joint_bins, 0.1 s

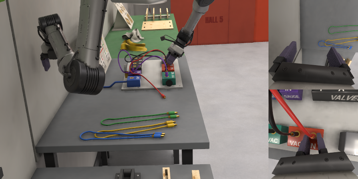R joints 11 59 -54 47 146 -44 -117, 342 -583 76, 38 45 -81, 77 -64 0, 24. L joints -11 23 -10 134 31 -104 -31, 308 223 275, 13 -20 -97, -86 -51 -1, 94. Torso joints 631. Base. Camera -772 1081 665, 60 -72 -35, -78 -62 -6

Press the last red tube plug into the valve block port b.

120 135 138 142 117 131 142 64 128 128 128 128 128 128 128 255 128 128 128 128
